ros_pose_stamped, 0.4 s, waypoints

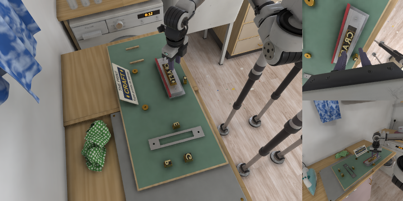R 558 -179 962, 0 -1 -100, -82 -58 0, 37. Base. Camera 760 387 1624, -7 -53 -84, -96 26 -8
pose: {position: {x: 0.5577, y: -0.1789, z: 0.9620}, orientation: {x: 0.888, y: -0.459, z: 0.002, w: 0.002}}
gripper: {position: 0.0366}
base: {forward: 0.0000, left: 0.0000, turn_left: 0.000}

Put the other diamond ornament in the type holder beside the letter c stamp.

pose: {position: {x: 0.5337, y: -0.1395, z: 0.9531}, orientation: {x: 0.968, y: -0.250, z: 0.002, w: -0.002}}
